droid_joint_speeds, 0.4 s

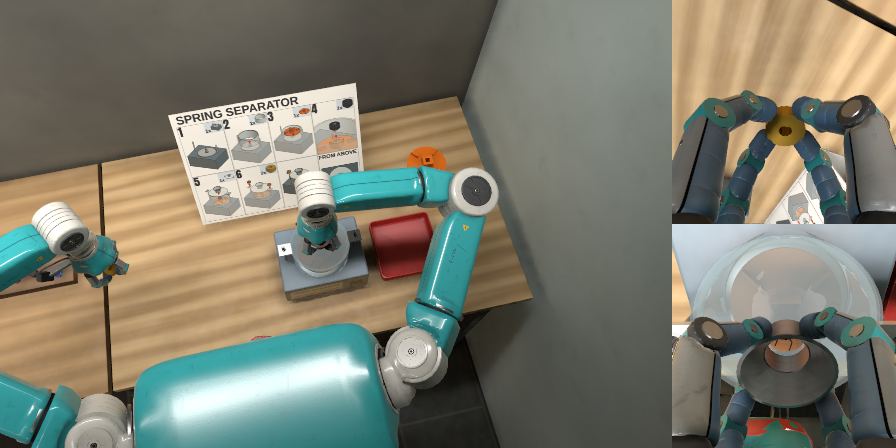R joints 89 56 -59 123 -76 98 42, 360 -158 164, 0 1 -100, -71 -71 0, 29, tips 0 -20 123, 23 0 123, 0 22 123, -20 0 123. L joints 124 81 -104 122 -62 80 126, 375 274 200, 0 0 -100, 37 93 0, 20, tips 0 17 122, 16 0 122, 0 -17 122, -18 0 122. Torso joints 354. Base. Camera -77 -110 1246, 39 -8 -92, -21 -98 -1

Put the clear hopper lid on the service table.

[0.03, 0.01, 0.02, -0.02, 0.04, 0.02, 0.00, 0.88, 0.000, 0.000, 0.000, 0.000, 0.000, 0.000, 0.000, 0.000, 0.000, 0.000, 0.000, 0.000, 0.00, 0.00, 0.00, 0.00, 0.00, 0.00, 0.00, 0.96, 0.000, 0.000, -0.002, 0.000, 0.000, 0.000, 0.000, 0.000, 0.000, 0.000, 0.000, 0.000, 0.000, 0.000, 0.000, 0.000]
